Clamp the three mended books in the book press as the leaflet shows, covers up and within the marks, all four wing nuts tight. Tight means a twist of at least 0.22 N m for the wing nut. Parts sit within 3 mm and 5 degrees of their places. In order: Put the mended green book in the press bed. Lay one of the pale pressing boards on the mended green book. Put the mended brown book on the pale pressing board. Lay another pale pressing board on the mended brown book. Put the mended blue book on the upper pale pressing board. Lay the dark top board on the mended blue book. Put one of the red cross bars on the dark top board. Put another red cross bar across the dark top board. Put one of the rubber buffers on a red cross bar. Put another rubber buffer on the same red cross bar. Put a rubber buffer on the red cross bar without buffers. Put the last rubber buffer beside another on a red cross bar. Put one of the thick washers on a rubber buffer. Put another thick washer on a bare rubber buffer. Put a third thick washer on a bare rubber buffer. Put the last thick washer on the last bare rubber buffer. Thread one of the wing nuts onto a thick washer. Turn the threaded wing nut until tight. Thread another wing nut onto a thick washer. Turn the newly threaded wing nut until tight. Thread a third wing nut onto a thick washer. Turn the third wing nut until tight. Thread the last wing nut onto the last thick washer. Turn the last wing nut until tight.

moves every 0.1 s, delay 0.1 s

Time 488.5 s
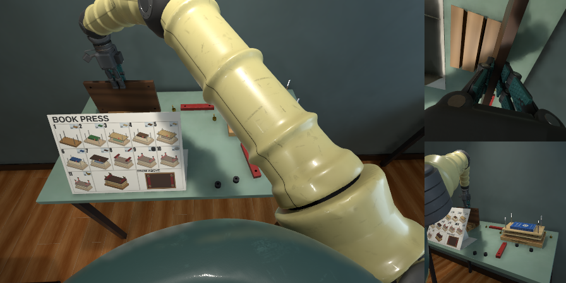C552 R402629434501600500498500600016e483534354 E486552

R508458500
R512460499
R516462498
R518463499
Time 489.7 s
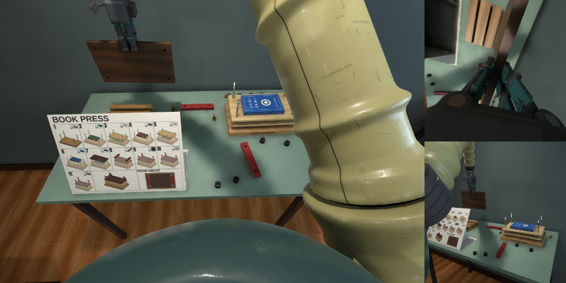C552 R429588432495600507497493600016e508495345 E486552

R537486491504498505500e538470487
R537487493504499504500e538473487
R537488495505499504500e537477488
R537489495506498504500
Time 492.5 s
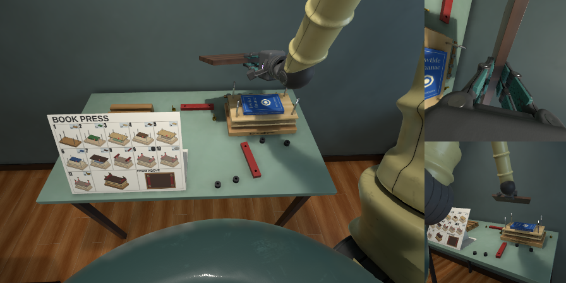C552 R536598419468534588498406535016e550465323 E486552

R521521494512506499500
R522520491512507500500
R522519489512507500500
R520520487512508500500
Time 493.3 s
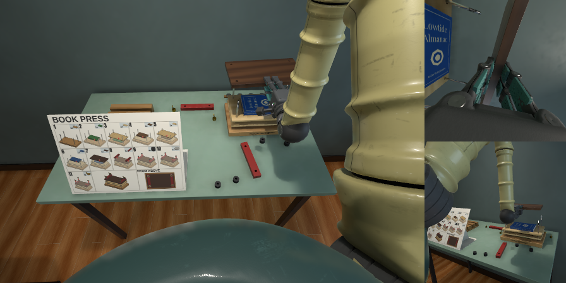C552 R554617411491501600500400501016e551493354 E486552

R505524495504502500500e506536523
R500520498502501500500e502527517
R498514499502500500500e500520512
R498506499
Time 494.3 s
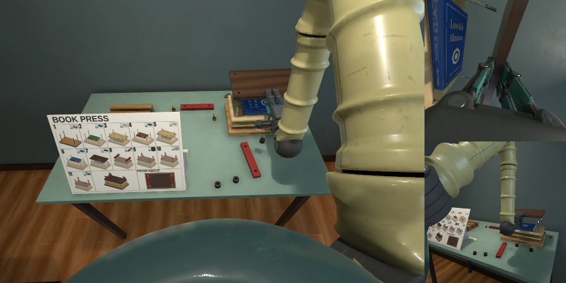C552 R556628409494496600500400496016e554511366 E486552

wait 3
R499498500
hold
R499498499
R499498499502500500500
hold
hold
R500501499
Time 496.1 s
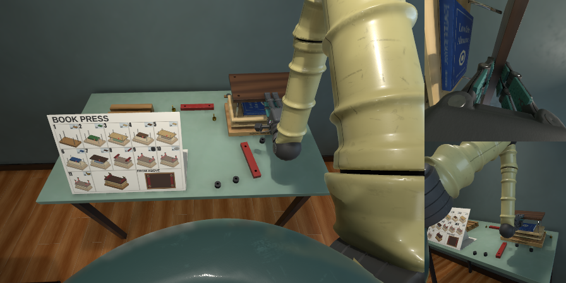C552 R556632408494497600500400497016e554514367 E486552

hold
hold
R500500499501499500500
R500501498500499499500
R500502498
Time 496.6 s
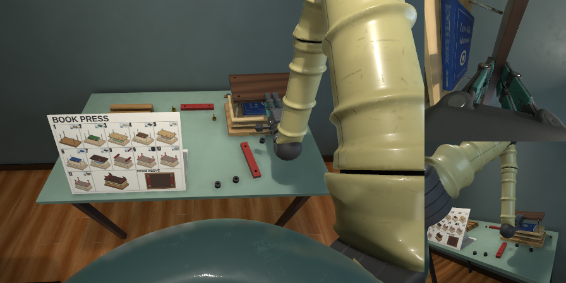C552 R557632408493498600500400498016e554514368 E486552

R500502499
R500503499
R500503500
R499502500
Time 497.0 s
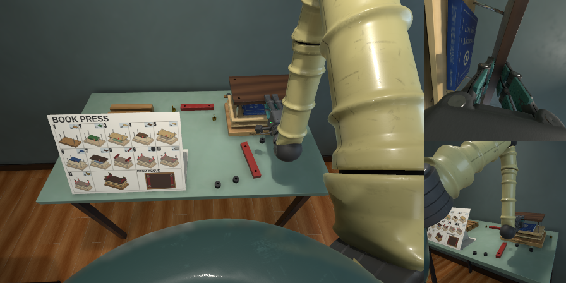C552 R557634408493499600500400499016e554516368 E486552

R499502499
R499501499
hold
hold
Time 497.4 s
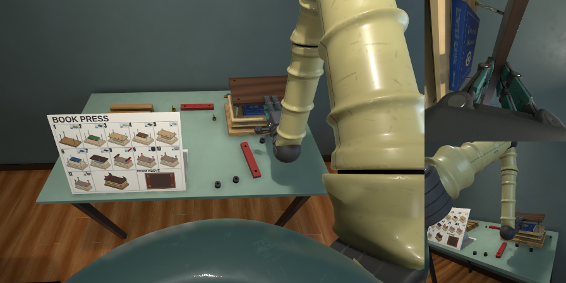C552 R557635408493499600499400499016e553517369 E486552

hold
R499501499
R499504499
R500505499e504507503
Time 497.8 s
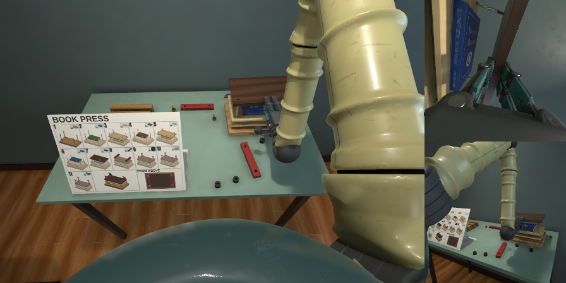C552 R557636408494498600500400498016e553518369 E486552

R500505500e504506503
R500504500
R500503500
R499502499
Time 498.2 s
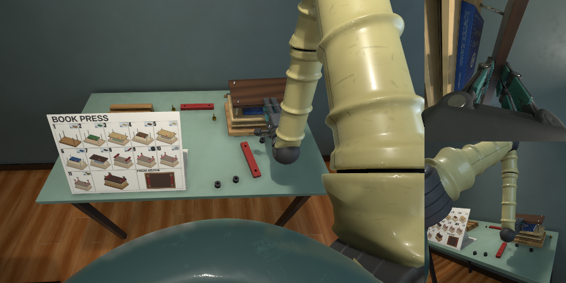C552 R557638408493498600499400498016e554520371 E486552

hold
R500499499501500501500
hold
hold
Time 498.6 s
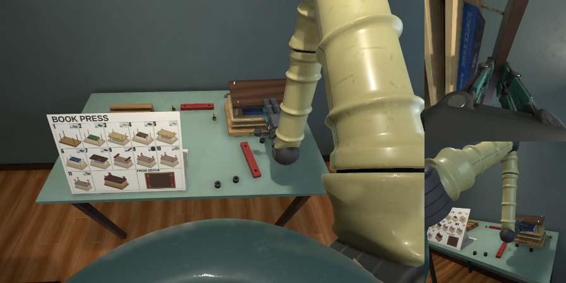C552 R557639408493499600500400499016e554521371 E486552

R500499500
R500500500
R500501500
R500501499
R500501499
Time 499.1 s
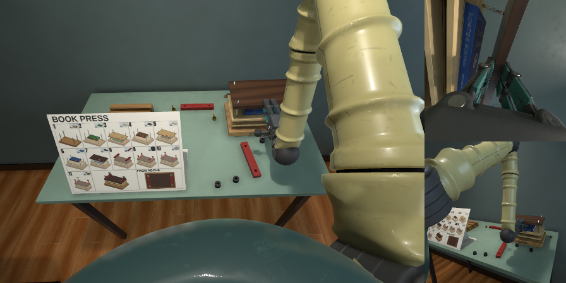C552 R557640408493499600500400499016e554522371 E486552

R500501500
R500501500501500500500
R500501500
R500501499
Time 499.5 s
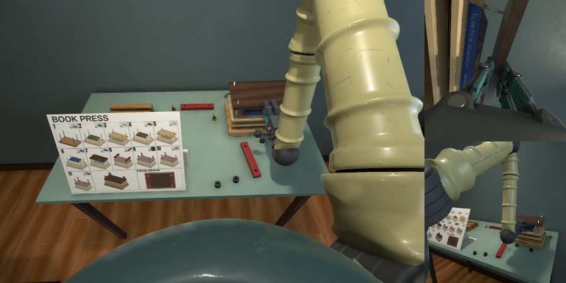C552 R557641408493499600500400499016e554523372 E486552

R500501499
hold
hold
R500499500
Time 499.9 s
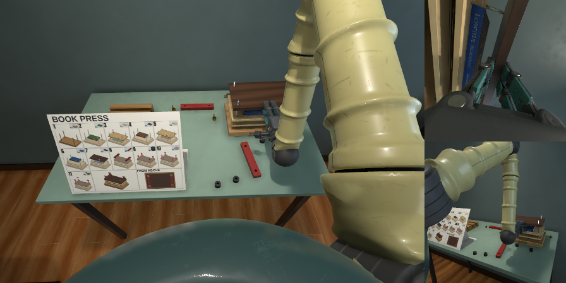C552 R557642408493499600500400499016e554524372 E486552

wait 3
R499502499
R499505499
R500506500
R500505499
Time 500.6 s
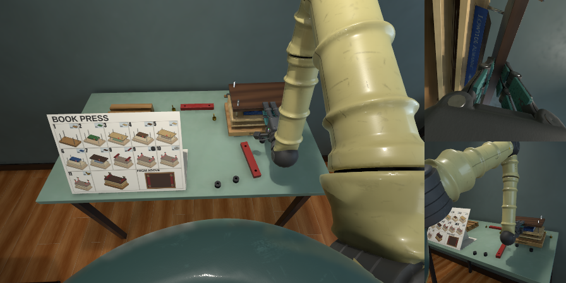C552 R557644408494499600500400499016e554526373 E486552

R500504499
R500505499501501500500
R500506499
R500506499
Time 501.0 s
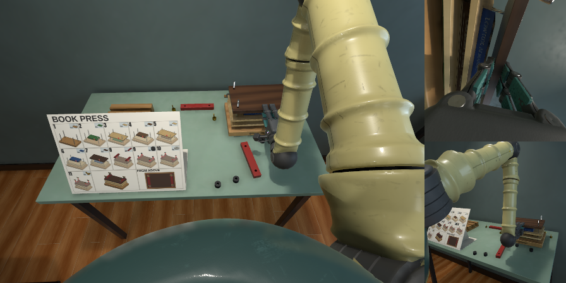C552 R557646408494500600500400500016e554529374 E486552

R500503499
hold
hold
R499500500
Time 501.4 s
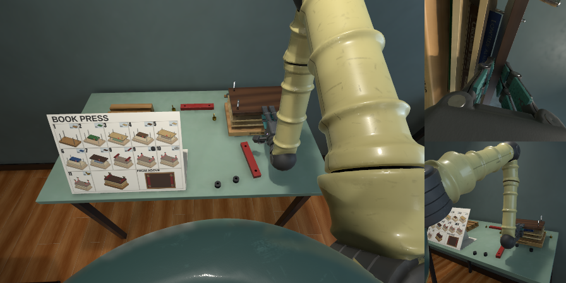C552 R557648408494500600500400500016e554531375 E486552

R499501500
R499501500
R499500500
hold
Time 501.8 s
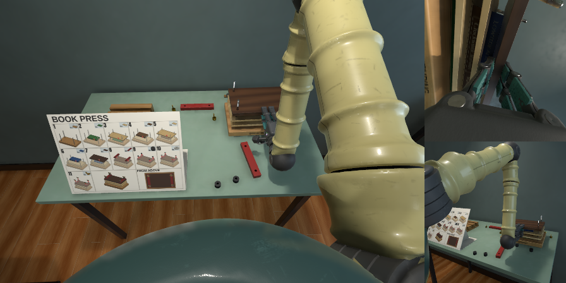C552 R557649408494500600500400500016e554532375 E486552

R499499499500500499514
R499499499500500499513
hold
hold
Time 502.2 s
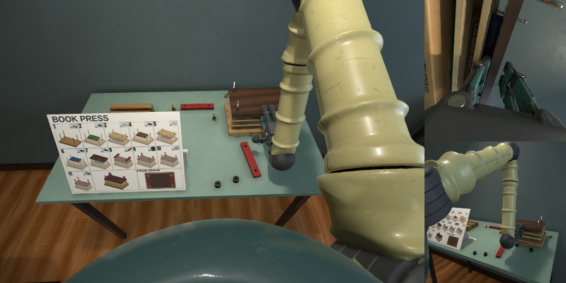C552 R557649408494501600499400500029e553531375 E486552

hold
R500500500
hold
hold
R501501494e505502501
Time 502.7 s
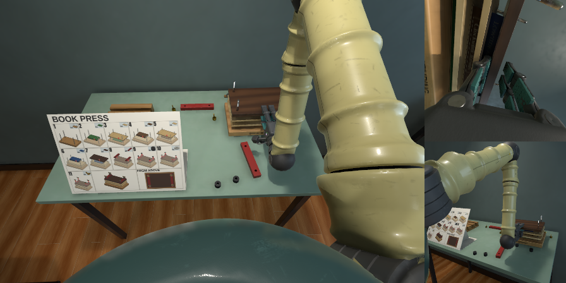C552 R557649409494500600499400500029e553532375 E486552

R501502488
R501501485
R500499484
R500498484
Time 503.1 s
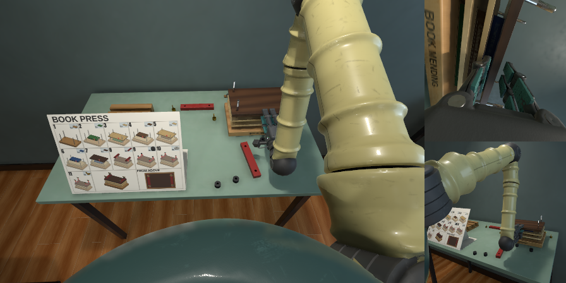C552 R557650403494500600499400500029e554533376 E486552

R500499486
R500499492
hold
hold
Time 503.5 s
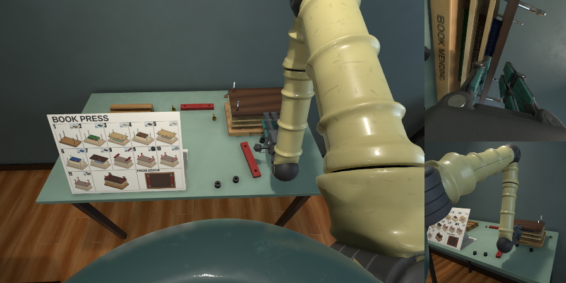C552 R557650399494500600499400500029e554535376 E486552

R500500499
R500500499
hold
R499500500499499501500
R499500497496499502500
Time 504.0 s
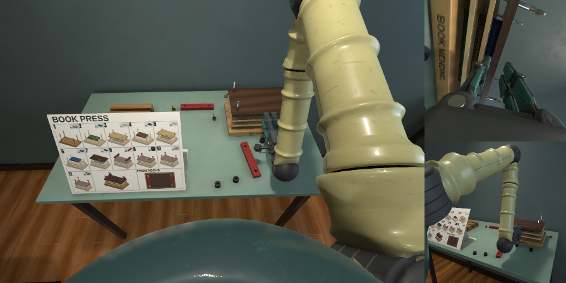C552 R557650399494500600499400500029e554535376 E486552

R499499494493498503500
R498499492489497505500
R497501491486496506500e507472489
R496501491485496508500e510471488
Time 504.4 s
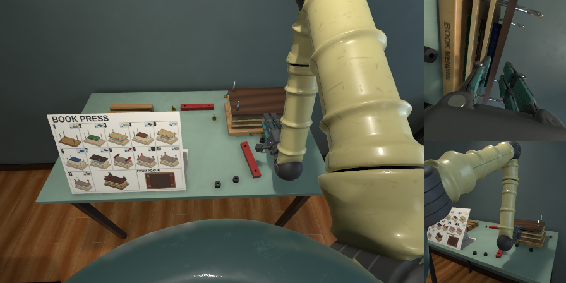C552 R557650396491510599504401511029e555529374 E486552

R495502492485496510500e510472488
R493502493485496510500e510473488
R493503494485496510505e511474487
R493502494486496510500e513475486
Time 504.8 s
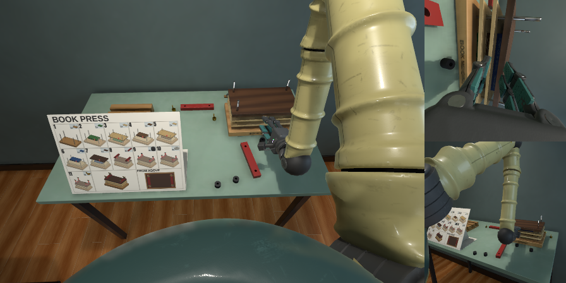C552 R554651393482530594516407533029e559518369 E486552

R493502493486496510509
R493502493485496510500
R493502493485496510505
R493502493486496510500
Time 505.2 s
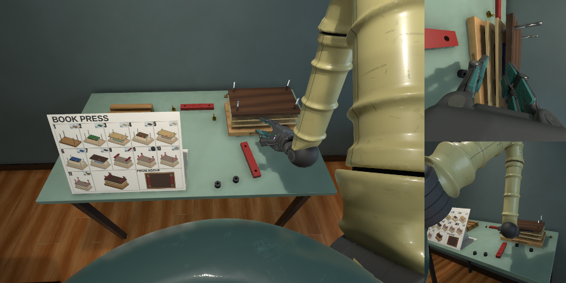C552 R551652390471545584528420553038e565508363 E486552

R494502493486497510504
R494502493486500508500
R494503492487504506504
R493503492487508503500
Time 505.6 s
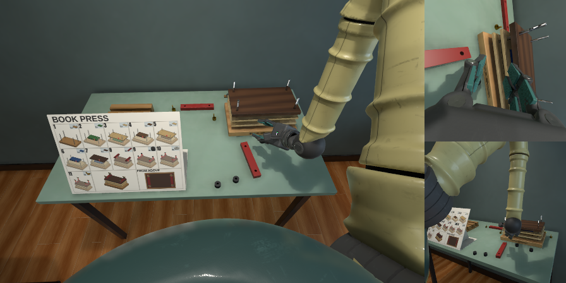C552 R549653387461557572536437569047e573501358 E486552

R495503493487511501500
R495503493487512501500
R495504493488512500500
R496504493488513500500
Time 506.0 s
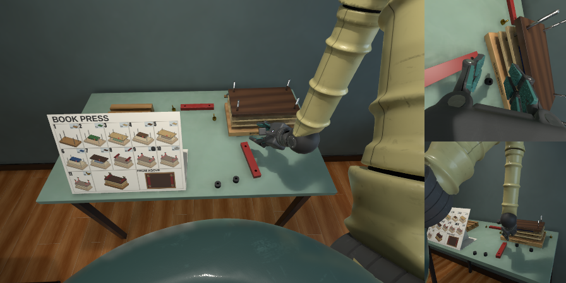C552 R547655384469569565550453573052e569495354 E486552

R495503494487513500500
R495502494487513500500
R495502493488513500500
R495503493488512500500
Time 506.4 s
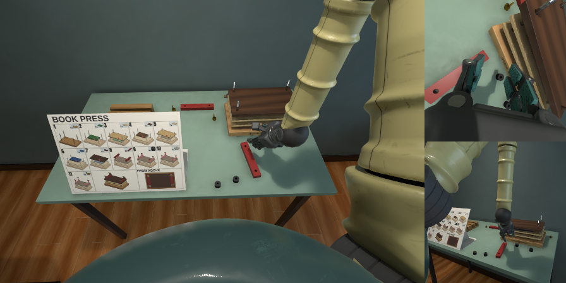C552 R545657381481581556564467569052e560490351 E486552

R495503493487512500500
R496503493487513500500
R496503492488513500500
R495503492488512500500
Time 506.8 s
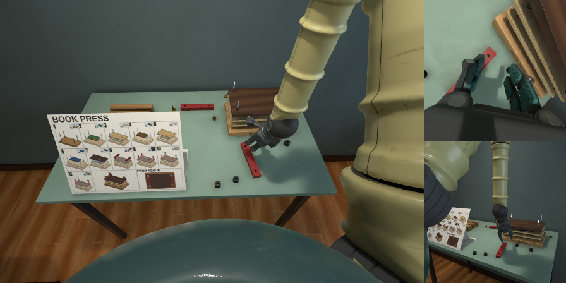C552 R543658378491590543577479560052e553486348 E486552

R495503493487513500500
R496503492487513500500
R496503491488512500500
R496506493488512500500
